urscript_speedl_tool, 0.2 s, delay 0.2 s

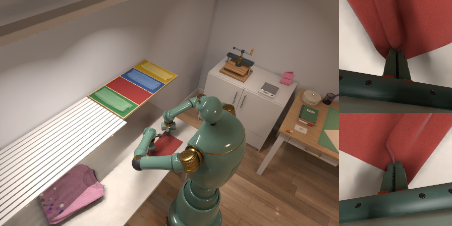R 104 1497 1260, 3 100 -5, -99 3 -13, 3. L -28 1497 1086, 5 100 -1, 34 -2 -94, 2. Base. Camera 2302, 5 70 71, 100 -8 0

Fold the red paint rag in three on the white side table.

speedl(in_tool([-0.014, 0.027, -0.066, -0.06, 0.01, 0.69]), a=5) # right
rq_move(250) # right
speedl(in_tool([-0.018, -0.034, -0.060, 0.04, 0.02, -0.69]), a=5) # left
rq_move(250) # left
set_base([0.000, 0.000, 0.00])
